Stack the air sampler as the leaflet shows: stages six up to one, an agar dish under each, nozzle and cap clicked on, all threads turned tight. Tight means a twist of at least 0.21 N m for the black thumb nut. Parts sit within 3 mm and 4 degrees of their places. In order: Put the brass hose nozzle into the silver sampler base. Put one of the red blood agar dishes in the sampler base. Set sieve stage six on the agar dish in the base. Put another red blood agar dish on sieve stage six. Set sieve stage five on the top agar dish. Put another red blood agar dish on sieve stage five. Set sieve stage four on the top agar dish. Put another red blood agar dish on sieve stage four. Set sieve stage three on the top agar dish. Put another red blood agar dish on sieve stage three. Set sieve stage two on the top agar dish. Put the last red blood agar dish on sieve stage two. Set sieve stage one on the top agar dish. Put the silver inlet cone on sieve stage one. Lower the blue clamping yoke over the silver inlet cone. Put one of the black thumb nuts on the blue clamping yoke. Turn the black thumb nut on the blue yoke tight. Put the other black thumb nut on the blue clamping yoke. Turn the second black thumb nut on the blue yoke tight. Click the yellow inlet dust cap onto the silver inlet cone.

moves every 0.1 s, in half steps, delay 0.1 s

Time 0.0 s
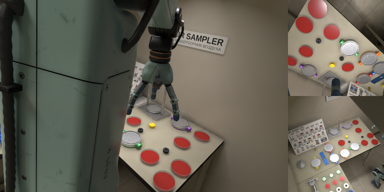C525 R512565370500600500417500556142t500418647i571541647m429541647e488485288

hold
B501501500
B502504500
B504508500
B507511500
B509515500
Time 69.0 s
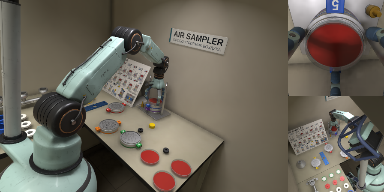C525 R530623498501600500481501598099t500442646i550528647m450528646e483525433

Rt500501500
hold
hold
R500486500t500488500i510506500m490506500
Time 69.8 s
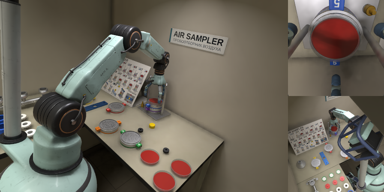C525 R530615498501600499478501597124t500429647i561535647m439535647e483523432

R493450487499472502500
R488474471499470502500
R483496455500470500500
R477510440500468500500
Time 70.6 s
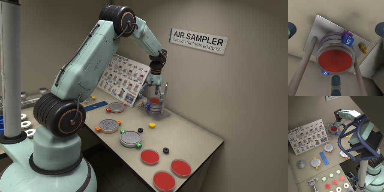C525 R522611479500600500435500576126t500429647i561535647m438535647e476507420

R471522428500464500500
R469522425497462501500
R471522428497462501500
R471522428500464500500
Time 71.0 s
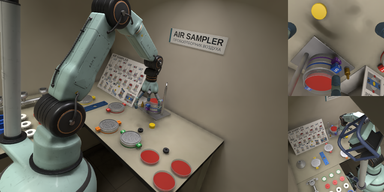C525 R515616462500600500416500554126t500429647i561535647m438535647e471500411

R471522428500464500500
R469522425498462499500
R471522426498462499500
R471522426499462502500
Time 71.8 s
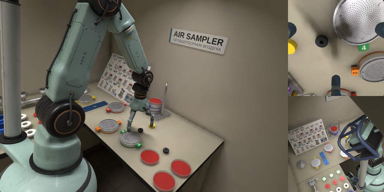C525 R502626430500600500400500500126t500429647i561535647m438535647e464492398

R477516447500472500500
R483512461500480500500
R490508474497488501500
R495504488498494499500
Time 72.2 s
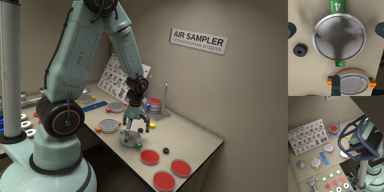C525 R497629420500600500402500482126t500429647i561535647m438535647e462490395

R499500497500498500500
hold
hold
R494508506500498500500
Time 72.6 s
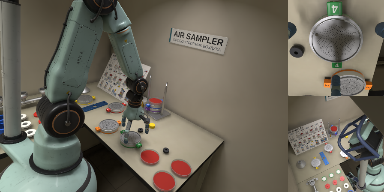C525 R497629419500600500402500480126t500429647i561535647m438535647e462490395

R487516515500496500500
R484522518500496500500
R484526518500496500500
R491530510
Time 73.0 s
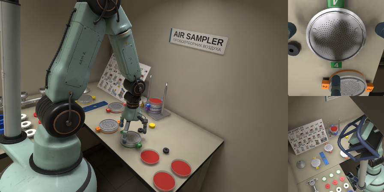C525 R494633422500600500403500478126t500429647i561535647m438535647e464492397

R497530503500498500500
R500526500
R500524500
R500514500
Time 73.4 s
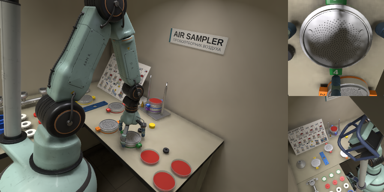C525 R494639423500600500403500477126t500429647i561535647m438535647e468495402

R500504500
hold
Rt500508500i495497500m505497500
Rt500512500i490494500m510494500
Rt500505500i498499500m502499500
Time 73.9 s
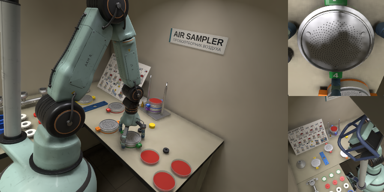C525 R493640423500600500403500477124t500430647i561535647m439535647e469496404

Rt500505501i493496502m507496502
Rt500511501i484491502m516491502
Rt500517501i477487501m523487501
hold
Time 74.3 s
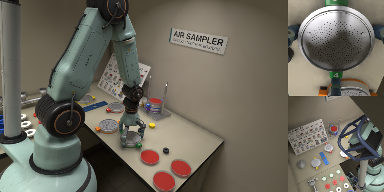C525 R493640423500600500403500477112t500436647i555532648m445532648e469496404

hold
R500486500t500516500
R501472503500502500500
R505462510500508500500
R508460521500514500500
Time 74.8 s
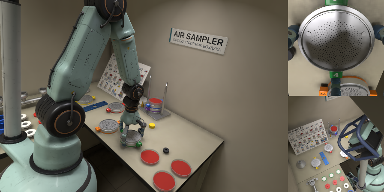C525 R494637423500600500403500477111t500437647i555532648m445532648e467494401

R514464534500522500500
R518470541500528500500
R520470548500534500500
R524470552500538500500
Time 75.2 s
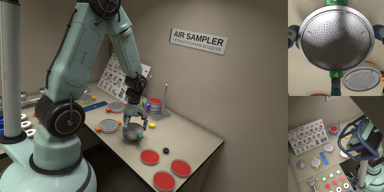C525 R497629430500600500400500492111t500437647i555532648m445532648e464492399

R523470553500538500500
R523468553500538500500
R523468553500538500500i479487500
R525468554502538501500
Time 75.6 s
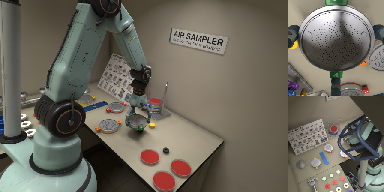C525 R502623441500600499402500521111t500437647i555532648m445532648e464493401

R525470554502536501500
R523474553500536500500
R523480553500536500500
R523484553500536500500
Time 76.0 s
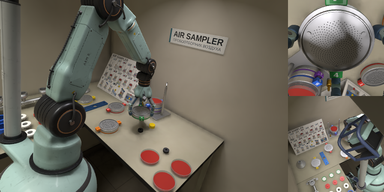C525 R507616453500600500412500548111t500437647i555532648m445532648e465495404

R524488552500534500500
R521492547500530500500
R520494548502530501500
R520498548502530501500
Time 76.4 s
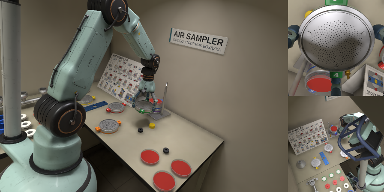C525 R512614463500600499425500567111t500437647i555532648m445532648e469499410

R522500549500530500500
R524502550501530498500
R522502549501532498500
R520502548500532500500
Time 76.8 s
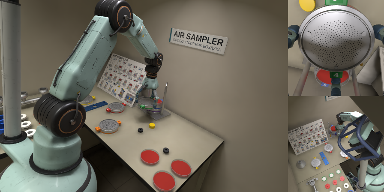C525 R517614475500600499445500583111t500437647i555532648m445532648e473504417

R522502551502530501500
R522502549502530501500
R520502544500528500500
R518502541500526500500
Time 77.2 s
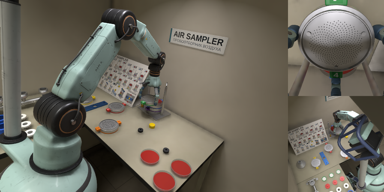C525 R522615486499600500466500594111t500437647i555532648m445532648e477511423

R513502531501520498500i480486500m520488500
R508500519501512498500
R505498510502506501500
hold
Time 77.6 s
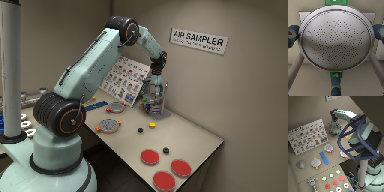C525 R525615492500600499481501598111t500437647i555531648m445532648e479516428

R500500500
hold
R500500500
R508500507
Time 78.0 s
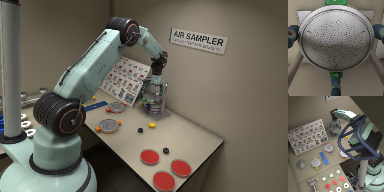C525 R525615493500600500482500598111t500437647i555531648m445532648e480517428

R517502514
R523502520
R526502523
R525506521499500497500
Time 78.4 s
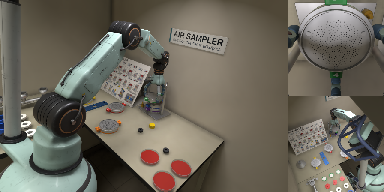C525 R529616496500600500482500598111t500437647i555531648m445532648e481520430

R520508517
R511510512
R505514504
R500516500
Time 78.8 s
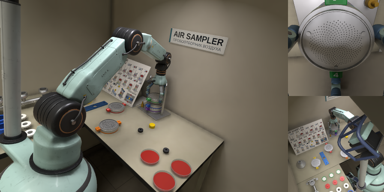C525 R533618500501600499482501598111t500437647i555531648m445532648e484526433

R498516499
R500516500
R500516500
R500510500
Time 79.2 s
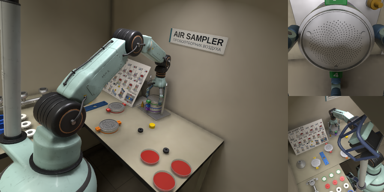C525 R533622500501600500482501598111t500437647i555531648m445532648e485527434

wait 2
Rt500512501i484490501m515490501
Rt500504501i495497501m505497501
Rt500499500i501501500m499501500
Rt500497500i503502500m497502500
Rt500496500i504502500m496502500
hold
Rt500496500i501500500m499501500
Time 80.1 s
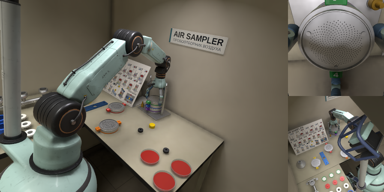C525 R533622500501600500482501598117t500434647i558533648m443533648e485528434

Ri500501499m499501499
Ri501501499
hold
Rm499501499
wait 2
R500488500
R500472500
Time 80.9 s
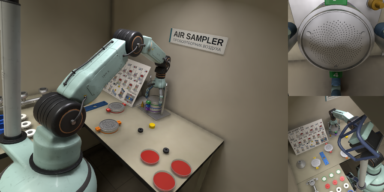C525 R533622500501600500482501598124t500429647i560535647m440535646e485528434

R495456496
R488450490
R474456477
R459464464
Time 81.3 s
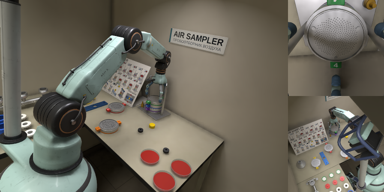C525 R532614499501600500482500598124t500429647i560535647m439535646e483523432

R444468451
R440472445t500507499i495497500m506496500
R453482443499502502500t500506500i498499500m503498501
R469496438499506502500t500508501i490495502m510494502
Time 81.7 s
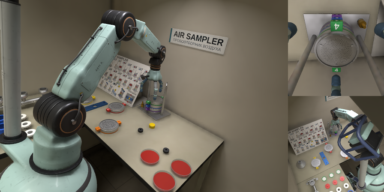C525 R521607489501600500482500598122t500431647i560534647m440534646e475510423

R486512426499510502500t500507500i496498500m505497500
R496522413500514500500m503498500
R502526406500516500500t500499499i499499499m502499499
R502528400497516501500t500499499i498499499
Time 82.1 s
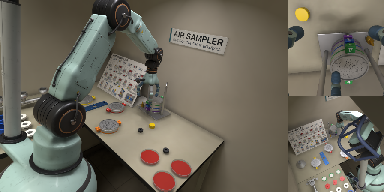C525 R516609473501600501489499599105t500440647i553531647m448530647e471501413

R502530400497516501500t500501500
R502530400500518500500t500505500i492495500m508496500
R501530398500518500500t500501500i499499500m501500500
R500528399498516499500i501500500m499501500
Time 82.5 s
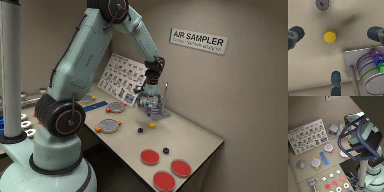C525 R517615451500600501502499600100t500441647i550529646m450529647e469496404

R502528400498516499500t500499500i503502500m496502500
R503530398497516501500
R501530398499516502500
R502530400500516500500
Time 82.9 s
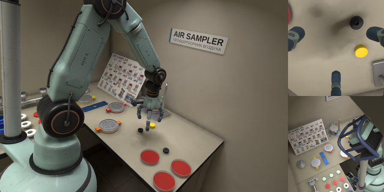C525 R517621431500600501513499599101t500441647i550529647m450529647e468493398

R501530398498518499500
R501528404498516499500
R502524415498514499500
R502520429498512499500
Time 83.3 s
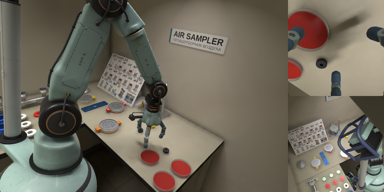C525 R517628407500600501527499596102t500441647i551529647m449529647e470492393

R500516446498508499500
R501512465498506499500
R499506483
hold
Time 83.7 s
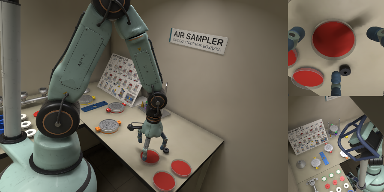C525 R517631395500600501533499594102t500441647i551529647m449529647e473493390

hold
R506510502
R512522502
R512530502
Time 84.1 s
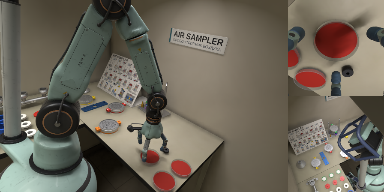C525 R517632394500600500534500594102t500441647i551529647m449529647e475493391

R510532503
R506530502
R502524501
R500514500
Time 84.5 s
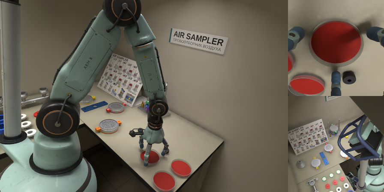C525 R519639395500600500534500594102t500441647i551529647m449529647e482497392

hold
hold
Rt500508500i495497500m505497500
R500500500t500513500i490494500m510494500
Ri490494500m510494500
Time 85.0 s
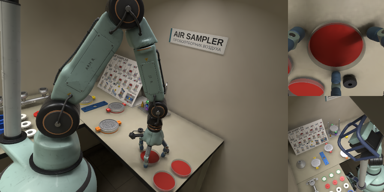C525 R519641395500600500533500594100t500442647i550529647m450529647e483498393

Rt500499500i497499500m502499500
Rt500504499i491495499m508495499
Rt500511499i483490498m516491498
Rt500514498i481489497m519489497
hold
Rm518491497
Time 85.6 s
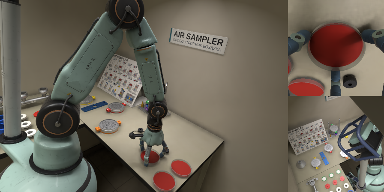C525 R519641395500600500534500594084t500450646i544525647m456524647e483498393

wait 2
R499486502
R500470506499498502500
R497462522499496502500
R497458543500492500500
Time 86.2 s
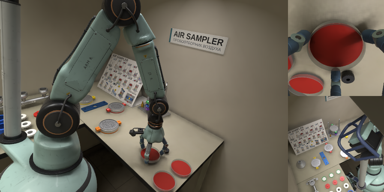C525 R519636396500600500533500595084t500450646i544525647m457524647e481497392

R495462570500488500500
R494464591500484500500
R493466601500482500500
R491466606500482500500
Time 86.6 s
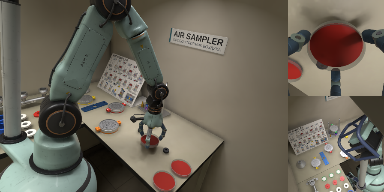C525 R518628412500600499523501597084t500450646i544525646m457524647e473494395

R493466607502482501500
R493464607502482501500
R493464607502482501500
R492466604502482501500
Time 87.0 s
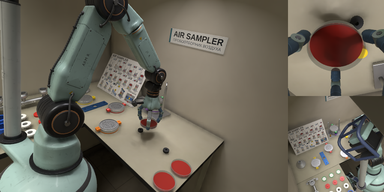C525 R517620435500600499510501600084t500450646i544525646m457524647e469494399

R492466604502482501500
R494466605502482501500
R495466603502484501500
R496466606502484501500
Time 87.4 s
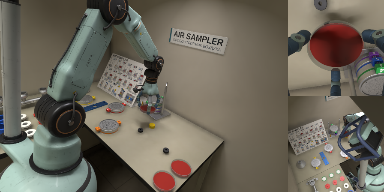C525 R516613458500600499496501600084t500450646i544525646m457524647e469497406

R502472606500484500500
R513482603500484500500
R529494595502488501500
R541506582502492501500
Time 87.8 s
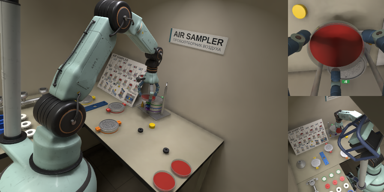C525 R517608481500600499485501599084t500450646i544525646m457524647e472504417

R548514568
R549520556503498499500
R542518541i481490497m519492497
R528512526
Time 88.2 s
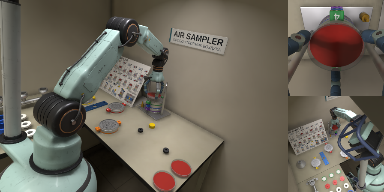C525 R528611495500600499482501598084t500450646i544525647m457524647e480517428

R513506511
R506502502
hold
hold
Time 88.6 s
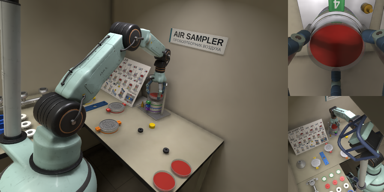C525 R530612497500600500482500598084t500451646i544525646m457525647e482521431

R499510502
R499520502
R500524500
R500520500
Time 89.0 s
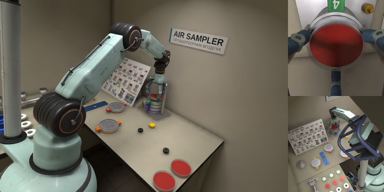C525 R530615497500600500482500598084t500451646i544525646m457525647e482522431

R500510500
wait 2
Rt500509499i486493498m514493498
Rt500503500i495498500m505498500
Rt500499500i501500500m499501500
Rt500497500i503501500m497502500
Rt500495500i504502500m496502500
Rt500493500i505503500m494503500
